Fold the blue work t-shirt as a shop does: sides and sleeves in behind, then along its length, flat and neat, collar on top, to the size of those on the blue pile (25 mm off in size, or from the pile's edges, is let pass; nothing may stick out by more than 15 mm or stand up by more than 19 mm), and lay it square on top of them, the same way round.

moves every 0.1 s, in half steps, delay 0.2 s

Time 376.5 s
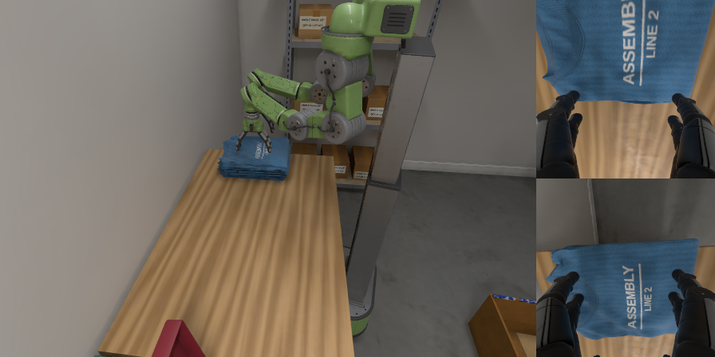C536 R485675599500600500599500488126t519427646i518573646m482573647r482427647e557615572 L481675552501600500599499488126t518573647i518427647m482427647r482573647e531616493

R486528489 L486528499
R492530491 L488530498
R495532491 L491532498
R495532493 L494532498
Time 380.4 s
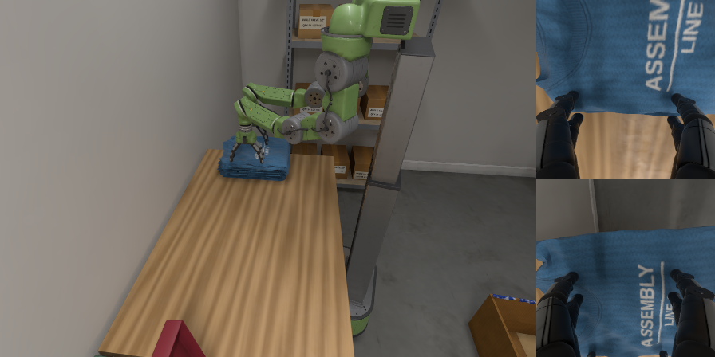C536 R479688596499600500599501488126t518426646i518571647m482572647r482427646e553620572 L474687551500600500599500488126t518572647i518427647m482427647r482573647e527621495

R494450526 L503450515
R493452531 L503452518
R493456531 L503458518
R495464525 L503464518
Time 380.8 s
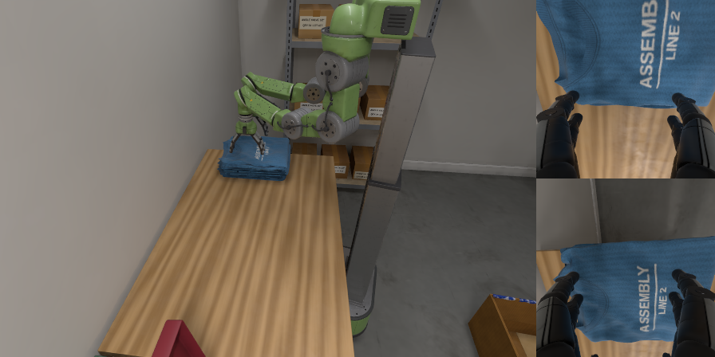C536 R478677600500600500599500488126t518427647i518573646m482573647r482427646e551615574 L474677554500600500599500488126t519573647i518427647m482427647r482573647e526617496

R496472517 L504474514
R498482512 L502482507
R499490504 L502490501
hold
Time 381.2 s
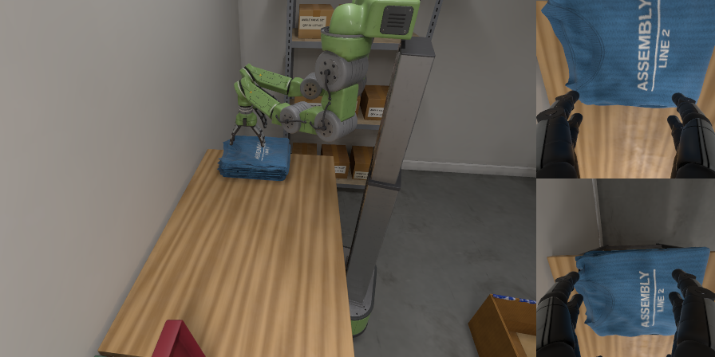C536 R477670606500600500599500488126t518427647i518573646m482573647r482427646e548611576 L474670558500600500599500488126t519573647i518427647m482427647r482573647e525613499

hold
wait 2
R503502497 L508502499t500498500i500504501m500503501r500496501
R501504496 L517504498t500493502i500511503m500510503r500489503
R498508496 L525506497t500499500i500502500m500501500r500498500
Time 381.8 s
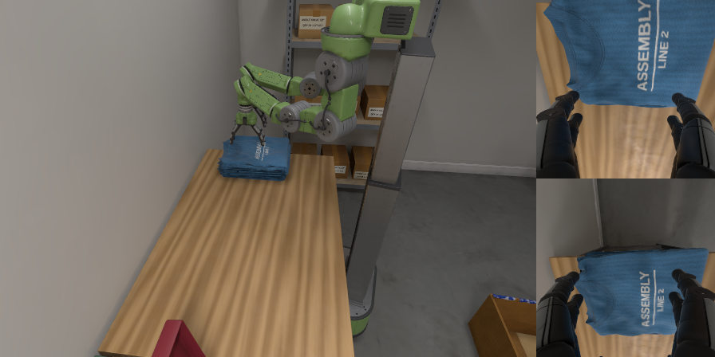C536 R476669606500600500599500488126t518427647i518573646m482573647r482427646e548611577 L475669558500600500599500488126t519573647i518427647m482427647r482572647e525612500

R498512496 L534510499t500493502i500510503m500510503r500490503
R497518495e494498501 L544516500t500501499i500498498m500497498r500503498
R497522495 L547520499t500499498i500500498m500500498r500500498
R497526495 L547524499t500499498i500498497
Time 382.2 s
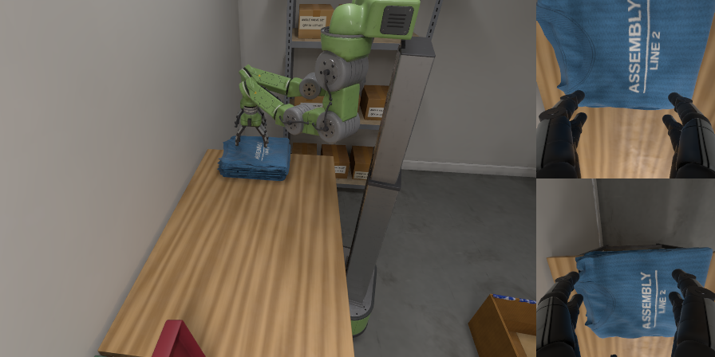C536 R476672606500600500599500488126t518427647i518573646m482573647r482427646e547611577 L481671558500600500599500488115t519566649i518436649m482435649r482564649e528614498

R498530496 L542528499t500496499i500502499m500501499r500498499
R498530496 L534530499t500496500i500503500m500503500r500497500
R498530496 L528532500t500496500i500503500m500504500r500497500
R498530496 L521532499t500498500m500504500
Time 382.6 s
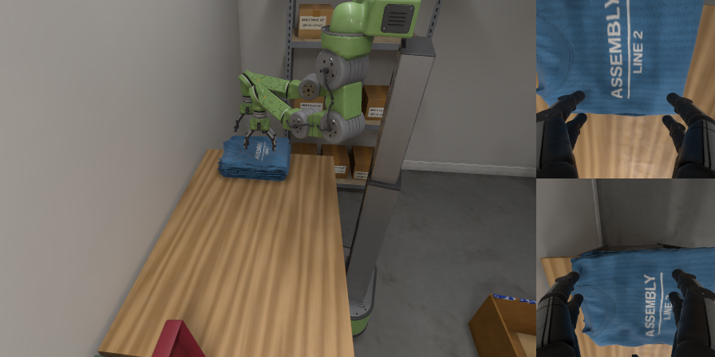C536 R475679605501600500599499488126t518427647i518573646m482573647r482427646e547612577 L490677559500600500599500488112t519564647i518436646m482434647r482564647e534616495

R500532497 L517534498t500497501i500507501m500505501r500494501
R500532497 L513536500500500500500t500488502i500520502m500518502r500480502
R500532497 L508536499t500501500i500502500m500501500r500498500
R501528496 L507532498t500497500i500505500m500506500r500495500
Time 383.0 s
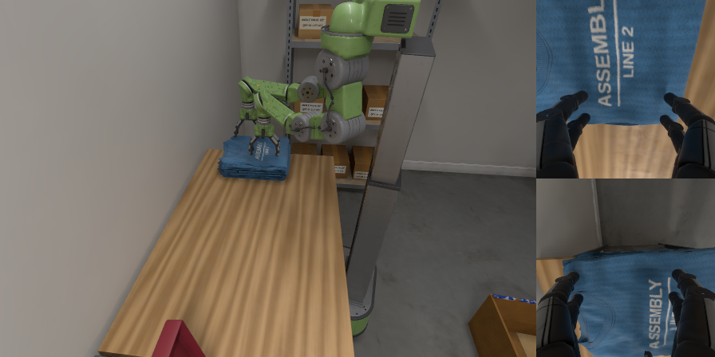C536 R474686605501600500599499488126t518427647i518573646m482573647r482427646e546615577 L494685559500600500599500488102t519560647i518442647m482440648r482559647e536619494

R503522497 L505526497t500505498i500490498m500492498r500510498
R501514498 L503518500t500503499i500492499
R503510497 L501512498r500507499
L501506498
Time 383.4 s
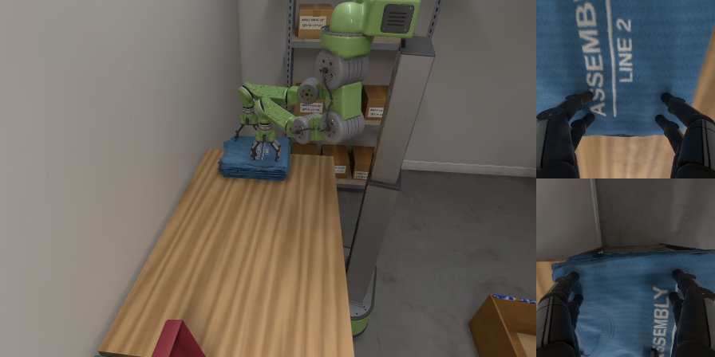C536 R474692604500600500599500488126t518427647i518573646m482573647r482427646e545617577 L495692559500600499599500488098t519558647i518444647m482443648r482556647e536621494

Lt500501500i500499500
hold
Lt500501500
Lm500498500
R501500498 L503502497
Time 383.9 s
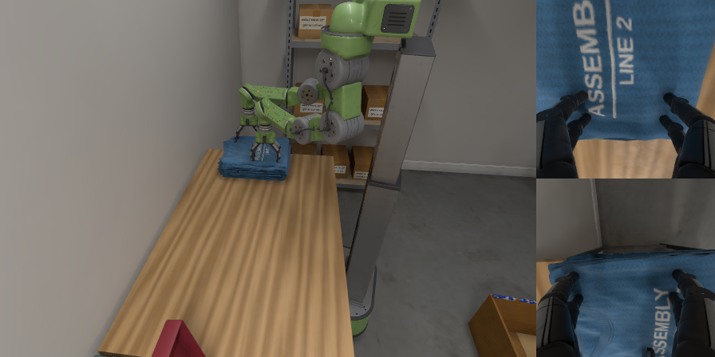C536 R474693604500600500599500488126t518427647i518573646m482573647r482427646e545618577 L495693559500600500599500488105t519561647i518439647m482440647r482560647e536622494

R501502498 L503504497
R501502498 L501504498
R501502498 Lm500499499
R501502498 L501504498
R501502498 Lr500501500
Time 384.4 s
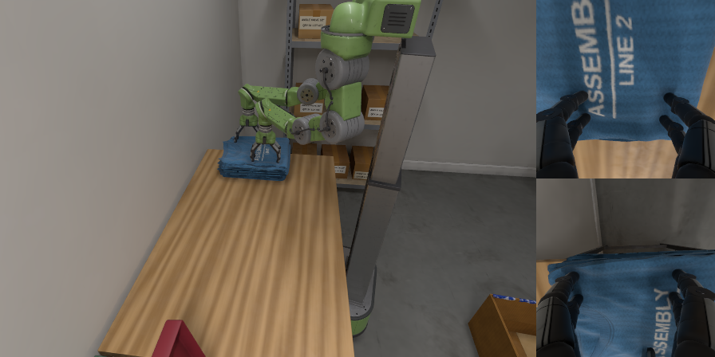C536 R474693604500600500599500488126t518427647i518573646m482573647r482427646e545618577 L495693559500600500599500488105t519561647i518439647m482439647r482560647e536622494

R503504500 L503504497
R502504501 L503506497
R502502501t500499500
R502502501 L502504494t499500500
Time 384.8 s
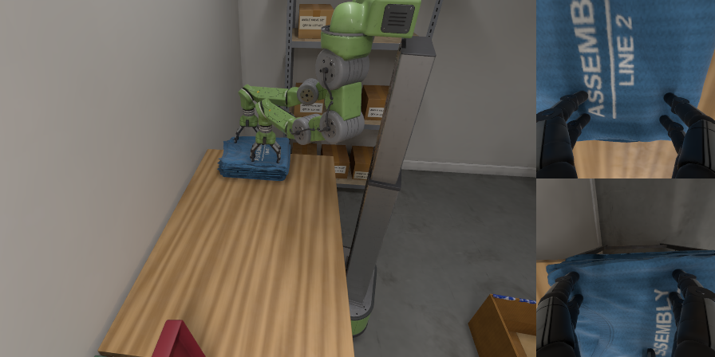C536 R474694604500600500599500488126t518427647i518573646m482573647r482426646e545618577 L496694559500600500599500488105t519561647i518439647m482439646r482560647e536622494

R503504503
R503504503i500499501 L504506495m500500501
R502504501m500499500r500501501
hold
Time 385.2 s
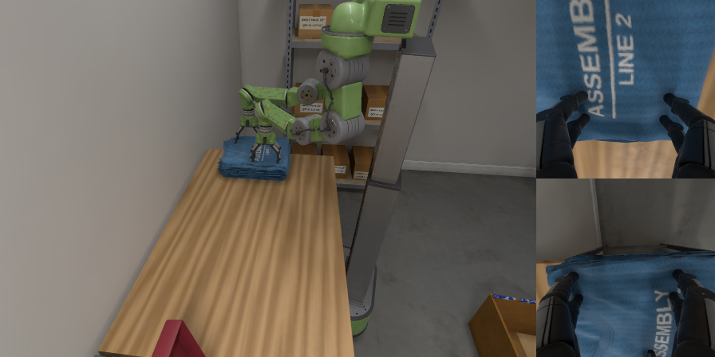C536 R474695605500600500599500488126t518426647i518574646m482574647r482426646e545618577 L496694559500600500599500488105t518561647i518439647m482439646r482560647e536622494

Rm500498500 Lr500502500
Rt500501500m500498500r500501500
Lt501500500m500501501
R502500501i500498500 L501504496
R503494503t501500500 L501498496m500502500
R503486503r500501500 L504490495i500501500
R503478503 L503482497
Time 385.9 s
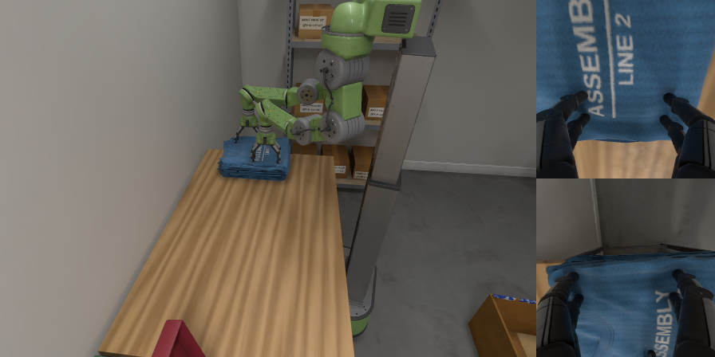C536 R474694605500600500599500488126t518427647i518574647m482573646r482427647e545618577 L496694559500600500599500488105t519560647i518439647m482439647r482561647e536622494

R502468501m500500501r500499500 L503472497t500502500i500499500m500499500r500502499
R503460500i500501500r500499500 L501464496i500499500r500501500
R510458498 L502458494500502500500t500504500i500496500m500495500r500503500
R519458495 L504458493
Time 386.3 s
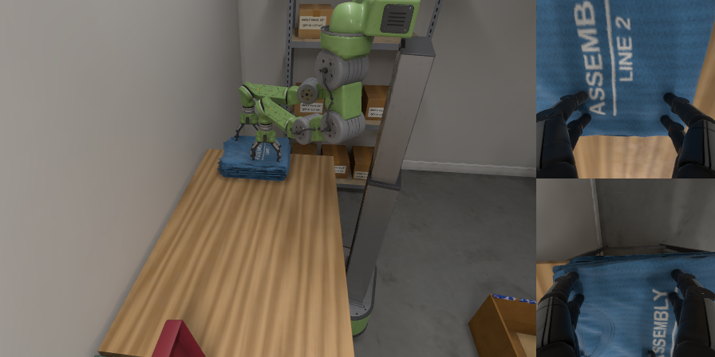C536 R474690606500600500599500488126t519427647i518572647m482572646r482428647e545617577 L496690558500600500599500488105t519561647i518439647m482440647r482562647e537621493

R529460493 L504458493t500504500i500495500m500495500r500504500
R539462490 L505460491t500503500i500496500m500496500r500503500
R547464490 L506462489t500503500i500496500m500496500r500503500
R557466487 L506464489t500504500i500496500m500497500r500504500
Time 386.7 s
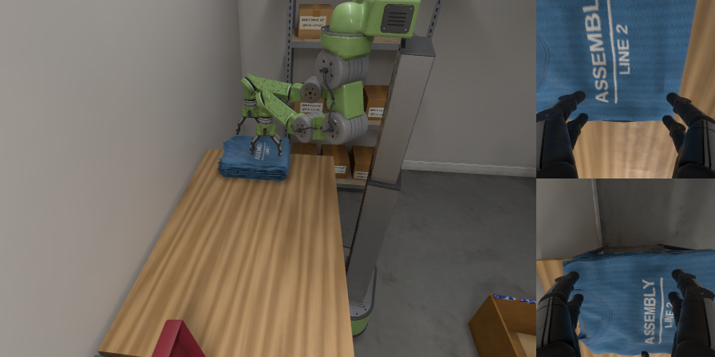C536 R478681605500600500599501488126t519427647i518573647m482573647r482427647e550615576 L496681557500600500599500487114t519566647i518435647m482435647r482566647e537618492

R557472487 L504468488i500497500m500497500
R551478488 L504474488t500503500i500497500m500497500r500503500
R540484489 L504480493t500502500i500498500r500502500
R528490492 L502488494
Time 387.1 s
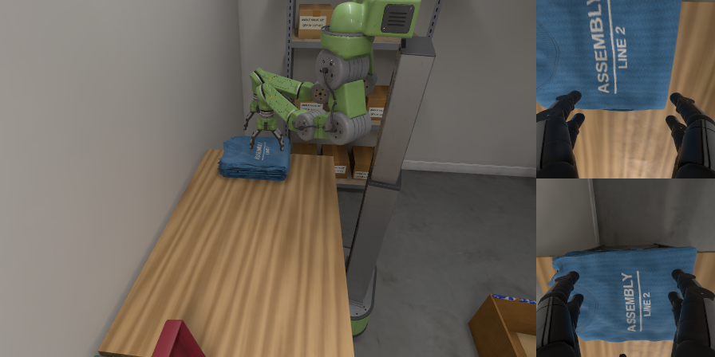C536 R489674603499600500599501488126t519427647i518573647m482573647r482427647e560615572 L497674555500600500599500488125t519571647i518429647m482430647r482571646e538615490

R517496495 L501494496
R508498496
hold
hold
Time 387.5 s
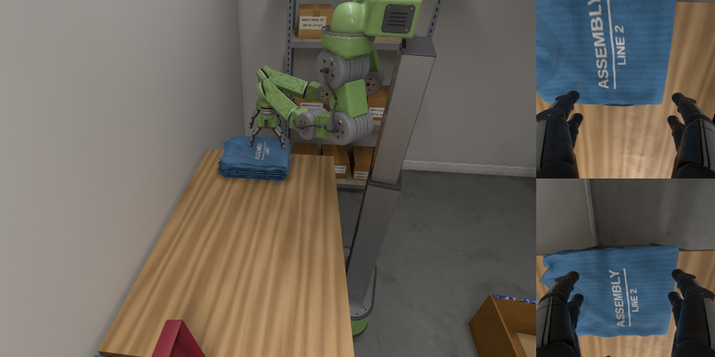C536 R495671602500600500599500488126t519427647i518573647m482573647r482427647e566615570 L497671554500600500599500488126t519573646i518427646m482427647r482573646e539614489

L504498498
B497500500
B490500500
B479500500
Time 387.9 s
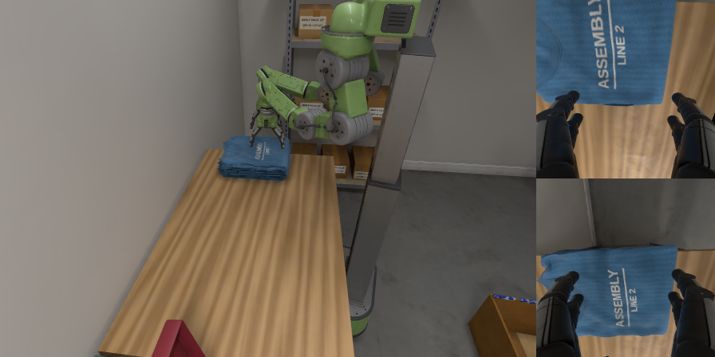C536 R496671601500600500599500488126t519427647i518573647m482573647r482427647e566615570 L498670554500600500599500488126t519573646i518427646m482427647r482573646e539614489

B468500500
B458500500
B449500500
B443500500
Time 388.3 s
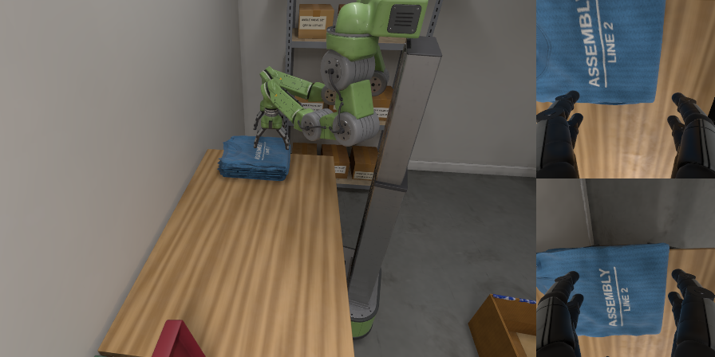C536 R502672599501600500599499488126t519427647i518573647m482573647r482427647e575615567 L504671552500600499599499488126t519573646i518427646m482427647r482573646e547614486

B438500500
B436500500
B435500500
B437500499
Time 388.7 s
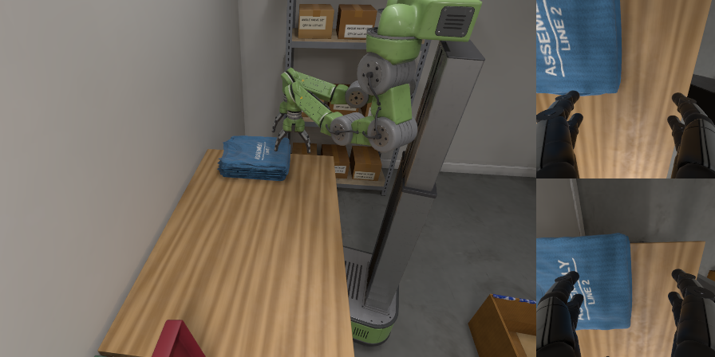C536 R527671590500600500599500488126t519427647i518573647m482573647r482427647e598615559 L529670543500600500599500487126t519573646i518427646m482427647r482573646e570614478

B440500499
B445500500
B451500500
B460500500
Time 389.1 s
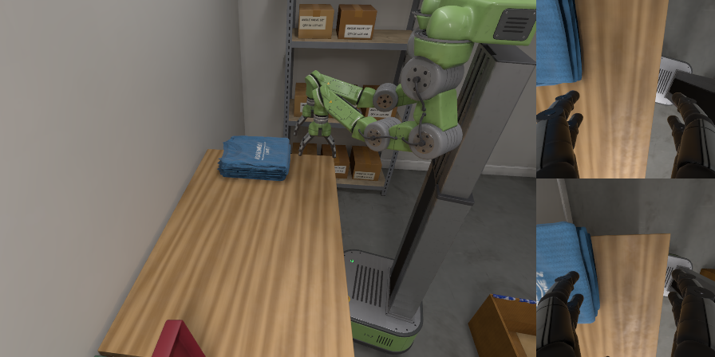C536 R553671580500600500599500488126t519427647i518573647m482573647r482427647e623615549 L555670533500600500599500487126t519573646i518427646m482427647r482573646e596614468

B470500500
B481500500
R493504502 B492500500
hold
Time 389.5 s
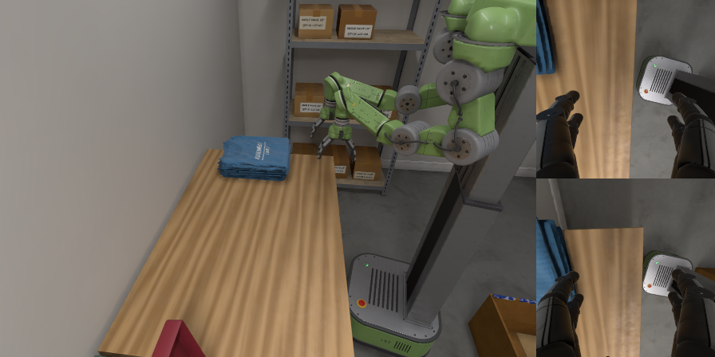C536 R571671574500600500599500488126t519427647i518573647m482573647r482427647e640615543 L573670526499600500599501487126t519573646i518427646m482427647r482573646e613614462

hold
hold
hold
hold
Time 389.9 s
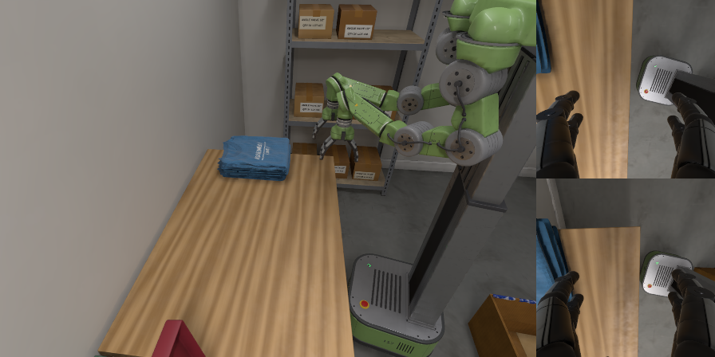C536 R572672574500600500599500488126t519427647i518573647m482573647r482427647e642615542 L574671526500600500599500487126t519573646i518427646m482427647r482573646e615614461

hold
hold
hold
hold
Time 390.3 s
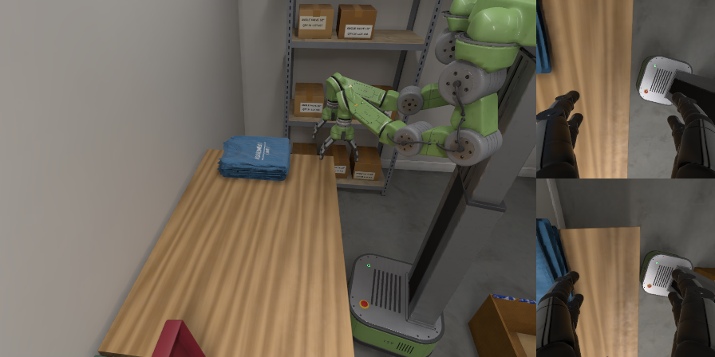C536 R573671573500600500599500488126t519427647i518573647m482573647r482427647e643615542 L574670526500600500599500487126t519573646i518427646m482427647r482573646e615614461

hold
hold
hold
hold
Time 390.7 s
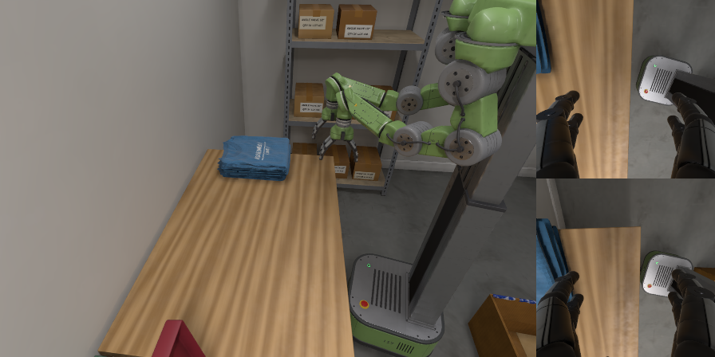C536 R572672574500600500599500488126t519427647i518573647m482573647r482427647e642615542 L574671526500600500599500487126t519573646i518427646m482427647r482573646e615614461

hold
hold
hold
hold
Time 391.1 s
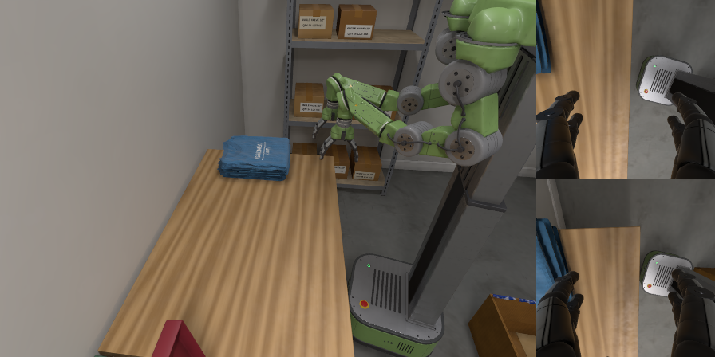C536 R572671574500600500599500488126t519427647i518573647m482573647r482427647e643615542 L574670526500600500599500487126t519573646i518427646m482427647r482573646e615614461

hold
hold
hold
hold
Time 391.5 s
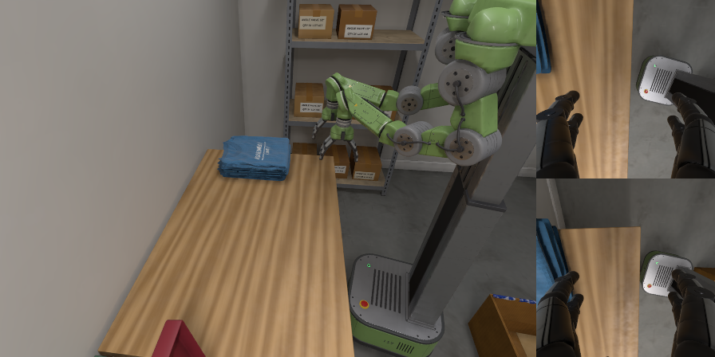C536 R572671574500600500599500488126t519427647i518573647m482573647r482427647e642615542 L574671526500600500599500487126t519573646i518427646m482427647r482573646e615614461

hold
hold
hold
hold
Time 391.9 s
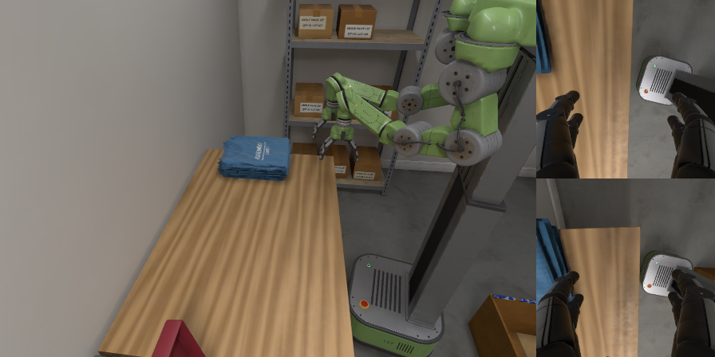C536 R572671574500600500599500488126t519427647i518573647m482573647r482427647e642615542 L574670526500600500599500487126t519573646i518427646m482427647r482573646e615614461

done
